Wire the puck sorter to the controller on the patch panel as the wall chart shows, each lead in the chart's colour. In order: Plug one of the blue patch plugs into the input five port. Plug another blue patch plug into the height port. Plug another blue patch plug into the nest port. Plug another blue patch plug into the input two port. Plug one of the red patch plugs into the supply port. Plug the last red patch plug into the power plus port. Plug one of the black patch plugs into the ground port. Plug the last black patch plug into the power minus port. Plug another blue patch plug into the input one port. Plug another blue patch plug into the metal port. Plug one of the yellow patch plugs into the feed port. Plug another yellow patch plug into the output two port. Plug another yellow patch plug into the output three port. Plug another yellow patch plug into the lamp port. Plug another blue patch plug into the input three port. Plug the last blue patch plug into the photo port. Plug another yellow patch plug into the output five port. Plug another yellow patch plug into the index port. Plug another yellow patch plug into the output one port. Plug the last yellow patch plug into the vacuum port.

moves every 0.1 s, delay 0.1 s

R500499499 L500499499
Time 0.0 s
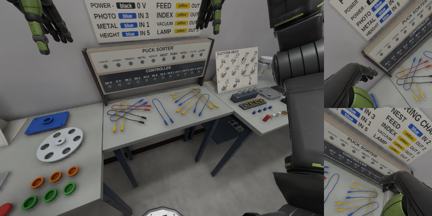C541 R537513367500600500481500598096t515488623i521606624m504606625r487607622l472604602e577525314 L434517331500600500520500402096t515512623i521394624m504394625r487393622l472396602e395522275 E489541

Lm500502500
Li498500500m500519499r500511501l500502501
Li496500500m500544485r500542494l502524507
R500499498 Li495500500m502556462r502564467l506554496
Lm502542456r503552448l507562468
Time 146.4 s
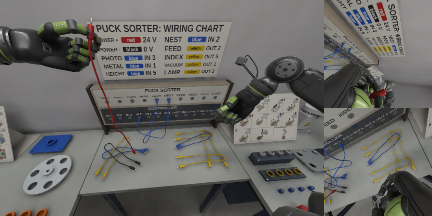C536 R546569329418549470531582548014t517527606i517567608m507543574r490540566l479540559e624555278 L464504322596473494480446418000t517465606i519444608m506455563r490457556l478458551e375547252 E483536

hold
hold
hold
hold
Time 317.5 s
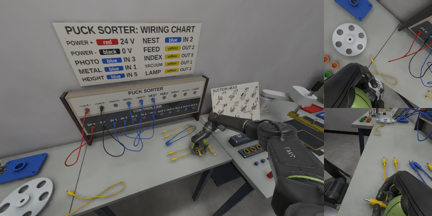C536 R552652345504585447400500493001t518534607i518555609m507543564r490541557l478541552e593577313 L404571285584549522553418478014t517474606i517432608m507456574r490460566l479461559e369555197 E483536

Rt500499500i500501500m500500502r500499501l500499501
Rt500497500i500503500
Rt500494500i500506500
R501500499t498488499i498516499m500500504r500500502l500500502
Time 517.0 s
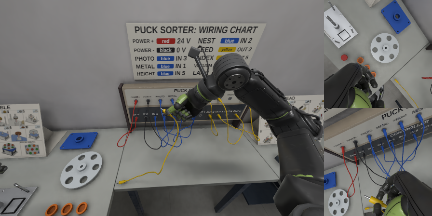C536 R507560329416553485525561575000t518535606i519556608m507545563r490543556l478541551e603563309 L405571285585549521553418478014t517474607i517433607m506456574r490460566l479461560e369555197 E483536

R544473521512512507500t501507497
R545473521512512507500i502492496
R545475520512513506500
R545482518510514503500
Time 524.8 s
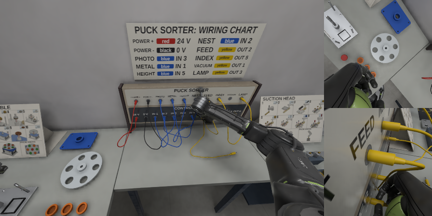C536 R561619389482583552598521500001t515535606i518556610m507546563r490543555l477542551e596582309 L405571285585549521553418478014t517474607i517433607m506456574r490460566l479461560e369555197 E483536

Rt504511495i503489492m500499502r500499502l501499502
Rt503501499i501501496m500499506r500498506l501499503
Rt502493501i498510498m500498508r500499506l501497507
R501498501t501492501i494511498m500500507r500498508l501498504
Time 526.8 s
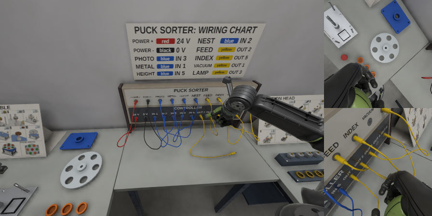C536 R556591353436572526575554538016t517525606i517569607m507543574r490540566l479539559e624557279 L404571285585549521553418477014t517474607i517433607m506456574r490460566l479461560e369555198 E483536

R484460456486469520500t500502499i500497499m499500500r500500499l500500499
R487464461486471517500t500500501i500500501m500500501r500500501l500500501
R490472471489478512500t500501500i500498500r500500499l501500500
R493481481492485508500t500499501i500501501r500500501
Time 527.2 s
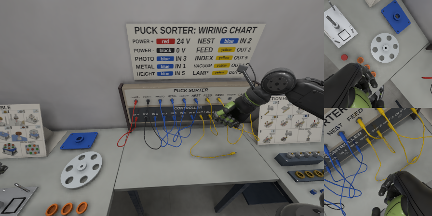C536 R549574332418552478537579549013t517527606i517567607m506543574r490540566l478539559e626552274 L404571285585549521553418478014t517474607i517433607m506456574r490460566l479461560e369555198 E483536

R496490490496492504500
Rt500499500
hold
Rr500500499
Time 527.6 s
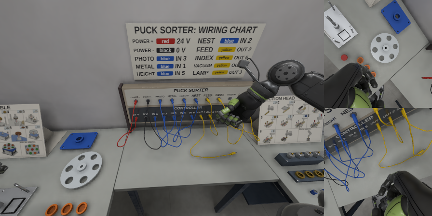C536 R548571330418549471531582549014t517527606i517567608m507544574r490540567l479539559e626553275 L405571285585549521553418478014t517474607i517433607m506456574r490460566l479461560e369555198 E483536

hold
hold
hold
R500500500
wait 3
B500498499
B499492497
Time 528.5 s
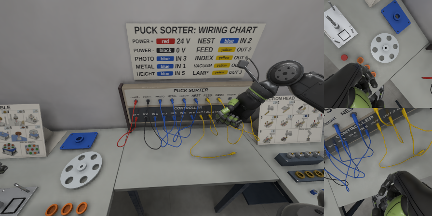C536 R548571330418549471531582549014t517527606i517567608m507544574r490540566l479539559e626554276 L405571285585549521553418478014t517474607i517433607m506456574r490460566l479461560e369555198 E483536

B498483493
B496473490
B495464486
B494457483
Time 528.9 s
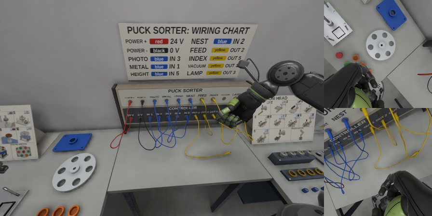C536 R549571330418549471531582549014t517527606i517567608m507544574r490540566l479539559e624553275 L405571285585549521553418477014t517474607i517433607m506456574r490460566l479461560e368555197 E483536

B493451480
B491445479
B491441477
B491439476
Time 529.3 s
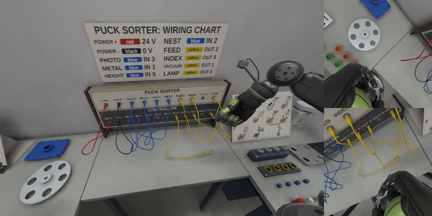C536 R548571330418549471531582548014t517527606i517567608m507544574r490540566l479539559e626553275 L405571285585549521553418478014t517474607i517433607m506456574r490460566l479461560e369555198 E483536

B490437475
B490437476
B491439476
B491443477
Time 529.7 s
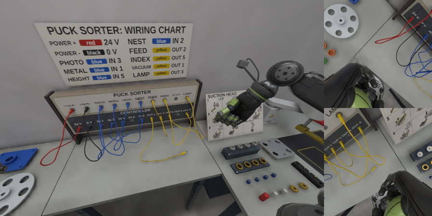C536 R548571330418549471531582549014t517527606i517567608m507544574r490540566l479539559e625554275 L404571285584549521553418478014t517474607i517433607m506456574r490460566l479461560e368555197 E483536

B492447479
R497498498500500500500 B493453482
R497498498 B494459484
B495467487
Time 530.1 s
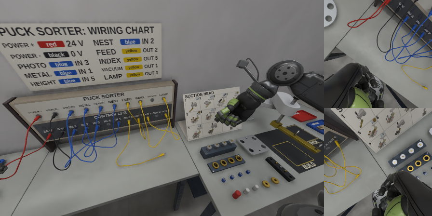C536 R548571330417548471531582548014t517527606i517567608m507544574r490540566l479539559e624554275 L404571285584549521553418478014t517474607i517433607m506456574r490460566l479461560e368555197 E483536

B497475490
B498485494
B499494497
hold
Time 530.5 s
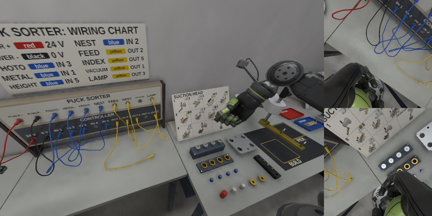C536 R547571330417548471531582548014t517527606i517567608m507544574r490540566l479539559e624554275 L404570285584549521553418478014t517474607i517433607m506456574r490460566l479461560e367555197 E483536

hold
hold
hold
hold
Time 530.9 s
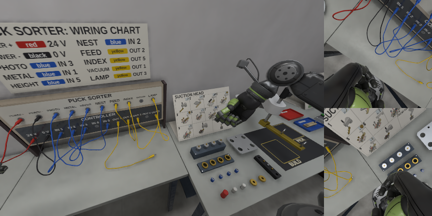C536 R548571330418549471531582548014t517527606i517567608m507544574r490540566l479539559e626554275 L405571285585549521553418478014t517474607i517433607m506456574r490460566l479461560e369555198 E483536

hold
hold
hold
E502500
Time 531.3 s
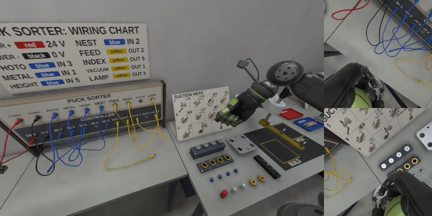C536 R548571330418548471531582548014t517527606i517567608m507544574r490540566l479539559e626554275 L405571285585549521553418478014t517474607i517433607m506456574r490460566l479461560e369555198 E483536

E519500
E549499
E581498
E601497
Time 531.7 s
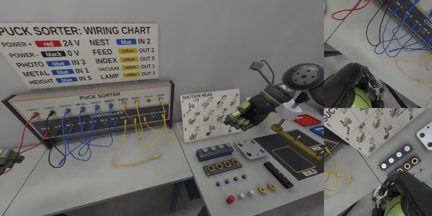C536 R564571321414548484538582543014t517527606i517567608m507544574r490540566l479539559e631554255 L415571299587549508549418469014t517474607i517433607m506456574r490460566l479461560e365555219 E492536

E602497
E581497
hold
hold
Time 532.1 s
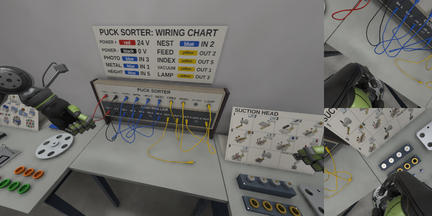C535 R593572291414549517551582526014t517527606i517567608m507544574r490540566l479539559e632554205 L446571325584549476534418454014t517474607i517433607m506456574r490460566l479461560e371556268 E513535

hold
hold
hold
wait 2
L507503499501501501500
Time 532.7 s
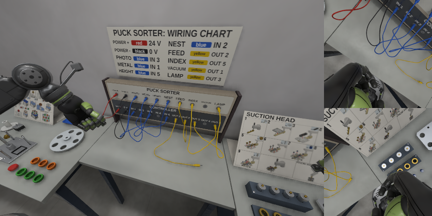C535 R594572289415549519552582525014t517527606i517567608m507544574r490540566l479539559e631554202 L449571327583549474533418453014t517474607i517433607m506456574r490460566l479461560e372556271 E515535

L517509500503501502500
L531517502505502503500
L543524503506503504500
L551530503508503505500
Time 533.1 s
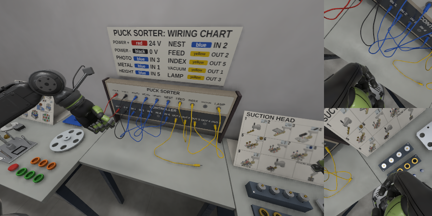C535 R594572289415549519552582525014t517527606i517567608m507544574r490540566l479539559e631554202 L461578328580554474535423447014t517474607i517433607m506456574r490460566l479461560e376561281 E515535

L555532502509503505500
L557532501509503505500
L558532500509503505500
L558532499510503506500
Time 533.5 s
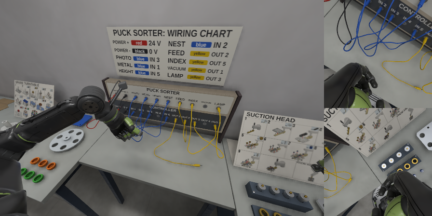C535 R594572289415549519552582525014t517527606i517567608m507544574r490540566l479539559e631554201 L485593329574563477538433436014t517474607i517433607m506456574r490460566l479461560e391574300 E515535

L557533497511504506500
L555534493514505507500e553521531
L551535488517506508500
L547537480522508510500
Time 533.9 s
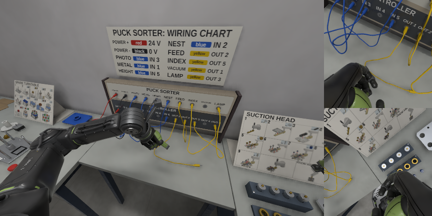C535 R594572289415548519552582525014t517527606i517567608m507544574r490540566l479539559e631554201 L511610326564576487538455419014t517473607i517433607m506456574r490460566l479461560e413583314 E515535

L543540474525509511500i500499500
L541542474526509510500
L538543479525508508500e554522500
L533545491519506506500e542518496
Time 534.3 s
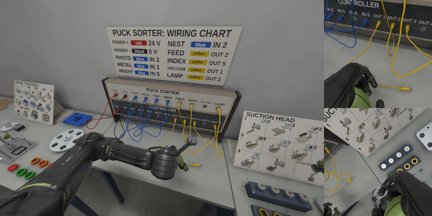C535 R594572289415548519552582525014t517527606i517567608m507544574r490540566l479539559e630554201 L526626318553584507531488406014t517473607i517432607m506456574r490460566l479461560e438594317 E515535

L528545505512504504500e528515494
L521540515506502502500e517512494
L515531519e510508496
L509521516
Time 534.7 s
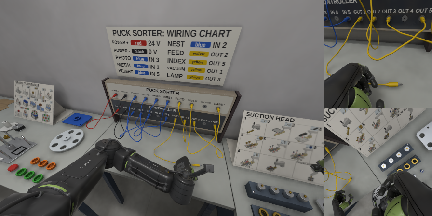C535 R594572289415549519552582525014t517527606i517567608m507544574r490540566l479539559e630554201 L537643322551585514527500404014t517473607i517432607m506456574r490460566l479461560e447599315 E515535

L505512511
L501505506
hold
hold
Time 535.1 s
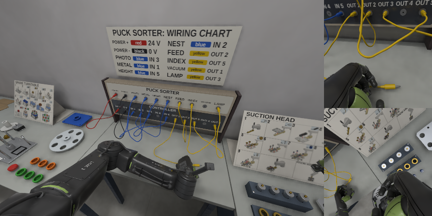C535 R594572289415548519552582525014t517527606i517567608m507544574r490540566l479539559e630554201 L539646325551585514527500404014t517473607i517432607m506456574r490460566l479461560e448600314 E515535

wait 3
L498499500
L497499501
hold
hold
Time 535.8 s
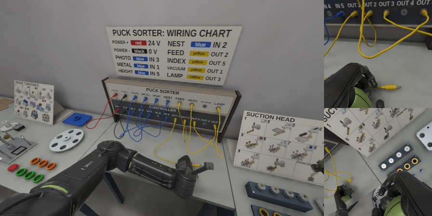C535 R594572289415548519552582525014t517527606i517567608m507544574r490540566l479539559e630554201 L538646326551585514527500404014t517473607i517432607m506456574r490460566l479461560e447600314 E515535

hold
L504501504
L508504509
L513508514500501500500
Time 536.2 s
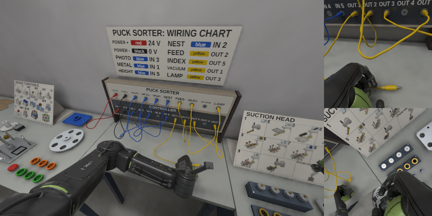C535 R594572289415548519552582525014t517527606i517567608m507544574r490540566l479539559e630554201 L539647327551585514527500404014t517473607i517432607m506456574r490460566l479461560e448600314 E515535

L515510517e513498500
L512511513e511499500
L506511507
L502510502
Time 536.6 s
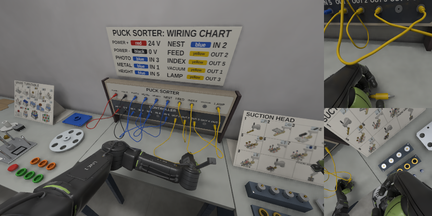C535 R594572289415548519552582525014t517527606i517567608m507544574r490540566l479539559e630554201 L545652333551585514526500404014t517473607i517432607m506456574r490460566l479461560e453600314 E515535

L500506500
Ll500500499
hold
L499502500t500501499
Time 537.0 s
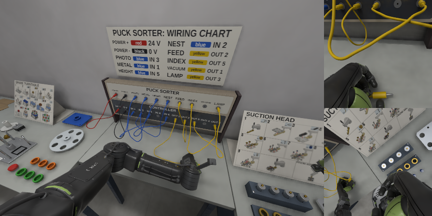C535 R594572289415548519552582525014t517527606i517567608m507544574r490540566l479539559e631554202 L546654334550585514526500404014t518473607i517432607m506456574r490460566l479461560e453601314 E515535

Lt500495500i500505500
Lt500495500
Lt500496500
Li501505500
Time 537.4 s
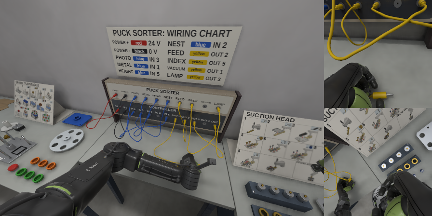C535 R594572289415548519552582525014t517527606i517567608m507544574r490540566l479539559e631554202 L546654334550585514526500404009t518470606i518436608m506456574r490460566l478461559e453601314 E515535

Lt499499500
L499500499t499498500i500505500
L499498498t499497500i500505500
L500495498t500497500i500505500
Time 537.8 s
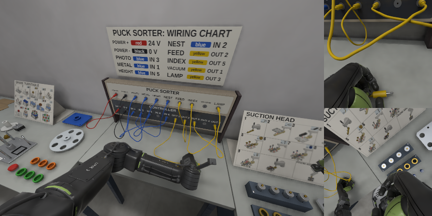C535 R594572289415548519552582525014t517527606i517567608m507544574r490540566l479539559e630554202 L545654334550585514526500404005t517468606i518441608m506456574r490460566l478461559e453601314 E515535

L500490498t500496500i500505500
L499484499t501494497i501506497m500500499r500500499
L499482500t502488493i503512492m500500497r500500497l501500497
L499488500t503483489i504516488e500493504
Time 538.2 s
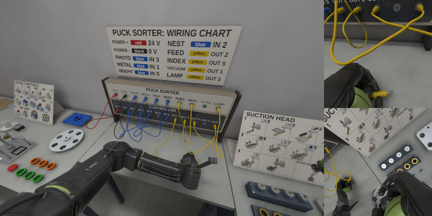C535 R594572289415548519552582525014t517527606i517567608m507544574r490540566l479539559e630554201 L546649333551585514526500404001t518466607i518443608m506456574r490460565l478461559e453599314 E515535

Lt502483490m500500497r500500497
Lt501483490i503516490m500500497r500500497l501500498
L499499499m500500497l500500498
Lm500500497r500500497l500500498
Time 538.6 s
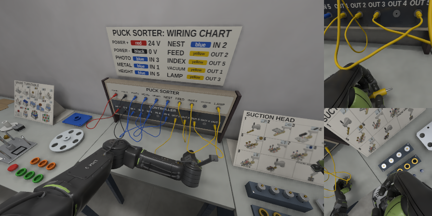C535 R594572289415548519552582525014t517527606i517567608m507544574r490540566l479539559e630554201 L546648334551585514526500404000t519465606i519444607m506456570r490460561l479461556e453598315 E515535

Li503516490m500500497r500500497l500500498
hold
L499499498m500500497r500499498l500499498
L497498493
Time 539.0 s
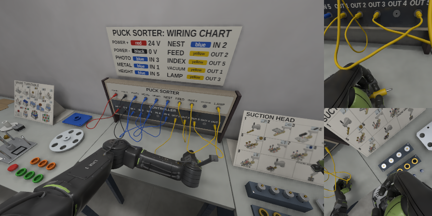C535 R594572289415548519552582525014t517527606i517567608m507544574r490540566l479539559e630554201 L546648333551585514526500404000t519465606i519444607m506456567r491460558l479461553e453598315 E515535

L495497485m500500497
L492496473m500499498r499499499l500499499
L490495464e500507496
L490490464498498499500e503505497
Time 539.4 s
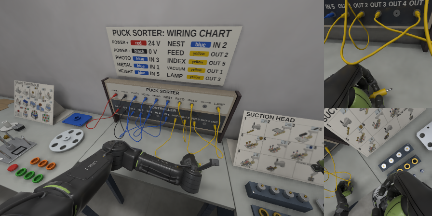C535 R594572289415548519552582525014t517527606i517567608m507544574r490540566l479539559e630554201 L544647325551585514526500404000t519465606i519444607m506456563r490459557l478459552e452601313 E515535

L492482472496495498500r500499499l500499499e505503497
L496469491491490497500e507498500
L500457510486484495500e509492504
L504447524483480492500e512487507
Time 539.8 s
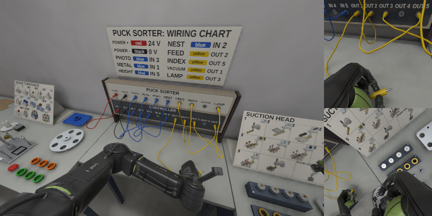C535 R594572289415548519552582525014t517527606i517567608m507544574r490540566l479539559e630554202 L541637318553584512537490408000t518465606i519444607m506455563r490458556l478458551e454600314 E515535

L506442531482478490500e515485507
L505442535482477489500e516483507
L504445536483476486500e512472512
L504451538484475483500e506466515
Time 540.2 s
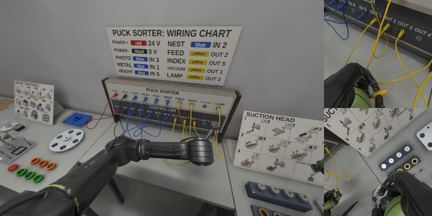C535 R594572289415548519552582525014t517527606i517567608m507544574r490540566l479539559e630554201 L544613331562578509560460430000t518465606i519444607m506455563r490458556l478458551e460592317 E515535

L506457541485473481500e507474510
L508463542486472479500e510487503
L510469542488473478500e512493500
L510477540492478481500
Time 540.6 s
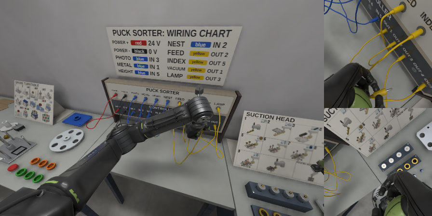C535 R594572289415548519552582525014t517527606i517567608m507544574r490540566l479539559e630554201 L548595349577561521564430468000t518465606i519444607m506455563r490458556l478458551e464584320 E515535

L511484537496484486500
L511492533499491492500
L510498529500497497500
L507501521
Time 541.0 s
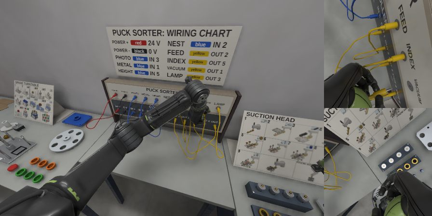C535 R594572289415548519552582525014t517527606i517567608m507544574r490540566l479539559e630554201 L553590365581549533556418486000t518465606i519444608m506455563r490458556l478458551e469580320 E515535

L504501514
L501500506
hold
hold
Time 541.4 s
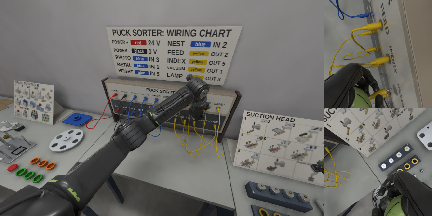C535 R593572288415548519552582525014t517527606i517567608m507544574r490540566l479539559e630554201 L555590370581549533555418486000t518465606i519444608m506455563r490458556l478458551e471579320 E515535

L498500500
hold
hold
hold
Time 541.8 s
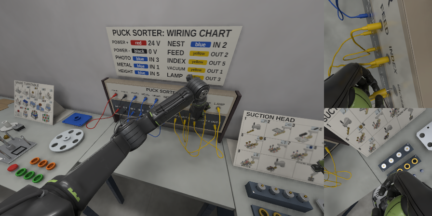C535 R594572289415548519552582525014t517527606i517567608m507544574r490540566l479539559e630554201 L555590371581549534556418485000t518465606i519444608m506455563r490458556l478458551e471579320 E515535

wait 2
L502499499
L505499499
L505498501e504491501
L502498503e501491502
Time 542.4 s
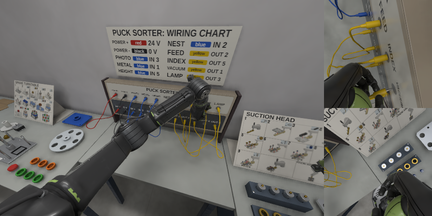C535 R594572289415548519552582525014t517527606i517567608m507544574r490540566l479539559e630554201 L557590371581549533556418485000t518465606i519444608m506455563r490458556l478458551e472577320 E515535

L499497505499499500500e501489502
L498497504498499500500e502489502
L498496504498498500500e502488502
L498496505498498500500e503490501
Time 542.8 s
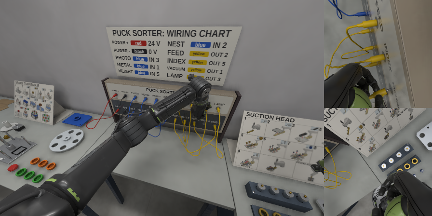C535 R594572289415548519552582525014t517527606i517567608m507544574r490540566l479539559e630554201 L558590373580550534556418488000t518465606i519444608m506455563r490458556l478458551e472573321 E515535

L498496505
hold
L498497503500500500500
hold
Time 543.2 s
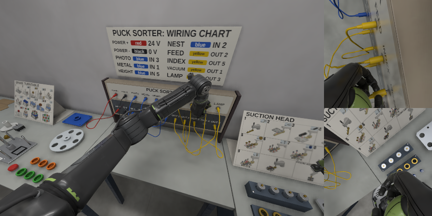C535 R594572289415548519552582525014t517527606i517567608m507544574r490540566l479539559e630554202 L557590374579551534557418490000t517465606i519444608m506455563r490458556l478458551e472572321 E515535

hold
hold
L499497504499499500500
L499496508498498501500e508486500
L500495510e506484500
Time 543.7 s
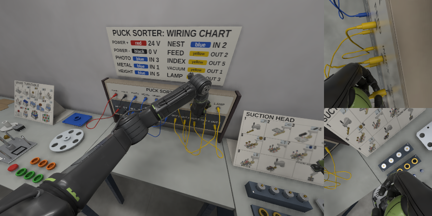C535 R594572289415548519552582525014t517527606i517567608m507544574r490540566l479539559e630554202 L557590374579552533557418492000t517464606i519444608m506455563r490458556l478458551e474570321 E515535

L500495511e505487500
L500497509e503491500
L499498507e501492501
L500499507e501493500
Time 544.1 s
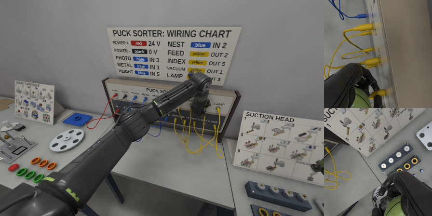C535 R594572289415548519552582525014t517527606i517567608m507544574r490540566l479539559e631554202 L558589377578553533558419493000t516464605i518443608m506455563r490458556l478458551e474566322 E515535

L502498508e504491499
L501497508e503492499
L501496509e503492499
Le503490500
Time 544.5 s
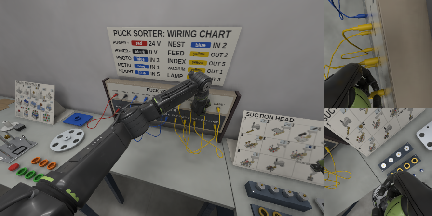C535 R594572289415548519552582525014t517527606i517567608m507544574r490540566l479539559e631554203 L558589377578553534558419493000t515463605i518443608m506455563r490458556l478458551e474564323 E515535

L500498507
L499498503
L498498499
hold
